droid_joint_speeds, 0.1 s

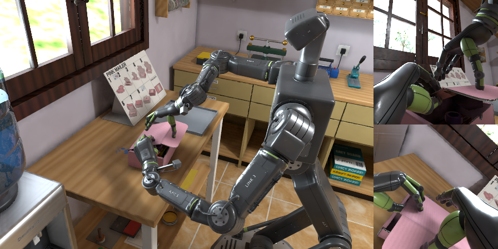R joints 90 14 -98 102 41 -79 94, 516 46 975, 15 6 -99, 99 6 16, 96, tips 14 -10 123, 21 104 125, 4 104 125, -13 104 121, -28 103 103. L joints 27 36 -39 81 -19 38 97, 534 88 946, 19 -92 -34, -60 17 -79, 2, tips 12 -37 124, 22 -52 124, 4 -56 124, -13 -57 122, -27 -60 108. Torso joints 437. Base. Camera 141 1022 1644, 22 -83 -52, -96 -29 5

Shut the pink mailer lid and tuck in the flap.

[-0.04, -0.09, 0.16, -0.47, 0.72, 0.09, -0.54, 0.13, 0.000, 0.000, 0.000, 0.000, 0.000, 0.000, 0.000, 0.000, 0.000, 0.000, 0.000, 0.000, 0.000, 0.000, 0.000, 0.00, 0.00, 0.00, 0.00, 0.00, 0.00, 0.00, 1.00, 0.000, 0.000, 0.000, 0.000, 0.000, 0.000, 0.000, 0.000, 0.000, 0.000, 0.000, 0.000, 0.000, 0.000, 0.000, 0.001, 0.000, 0.000, 0.00]
